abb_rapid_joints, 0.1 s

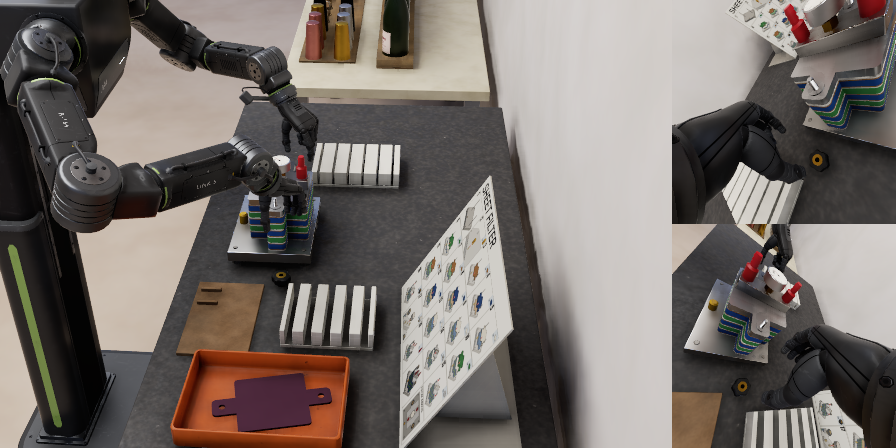R joints 56 60 -76 111 80 -46 -17, 460 -169 959, -1 0 -100, 46 89 0, 58, tips 13 4 104, 18 75 105, 3 75 105, -10 76 102, -23 74 92. L joints 15 42 -33 116 39 -65 8, 459 159 917, 0 0 -100, -82 57 0, 35, tips 13 -6 105, 13 -72 106, 5 -36 62, -8 -34 56, -18 -32 50. Torso joints 821. Base. Camera 698 -1558 1882, -8 83 -56, 100 8 -1
T_ROB_R: MoveAbsJ [56.5,60.5,-75.8,111.2,79.9,-45.8,-17.0], vmax, fine, tool0;
T_ROB_R: g_MoveTo 58.0;
T_ROB_R: Set_thumb [13.0,4.1,104.1];
T_ROB_R: Set_index [17.7,74.7,105.2];
T_ROB_R: Set_middle [3.3,74.7,105.2];
T_ROB_R: Set_ring [-10.3,75.6,102.2];
T_ROB_R: Set_little [-22.7,74.3,91.9];
T_ROB_L: MoveAbsJ [15.4,42.2,-33.1,116.2,39.5,-64.8,8.2], vmax, fine, tool0;
T_ROB_L: g_MoveTo 35.2;
T_ROB_L: Set_thumb [12.8,-6.1,104.7];
T_ROB_L: Set_index [13.1,-71.5,105.6];
T_ROB_L: Set_middle [5.3,-36.3,62.4];
T_ROB_L: Set_ring [-8.1,-33.6,55.6];
T_ROB_L: Set_little [-17.6,-32.5,50.3];
Set_torso [820.6];
Set_base [0.0,0.0,0.0];

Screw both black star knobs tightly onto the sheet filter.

T_ROB_R: MoveAbsJ [49.1,58.0,-77.7,108.0,64.4,-38.2,-3.3], vmax, fine, tool0;
T_ROB_R: g_MoveTo 58.3;
T_ROB_R: Set_thumb [13.7,3.2,104.5];
T_ROB_R: Set_index [17.6,75.2,105.6];
T_ROB_R: Set_middle [3.4,74.3,105.2];
T_ROB_R: Set_ring [-10.3,75.2,102.3];
T_ROB_R: Set_little [-23.3,76.8,90.9];
T_ROB_L: MoveAbsJ [16.7,43.6,-36.6,109.3,48.9,-57.2,-7.3], vmax, fine, tool0;
T_ROB_L: g_MoveTo 35.8;
T_ROB_L: Set_thumb [12.7,-6.0,104.7];
T_ROB_L: Set_index [13.1,-71.0,105.6];
T_ROB_L: Set_middle [5.3,-36.3,62.5];
T_ROB_L: Set_ring [-8.1,-33.5,55.6];
T_ROB_L: Set_little [-17.4,-32.4,50.3];
Set_base [0.1,0.1,0.0];
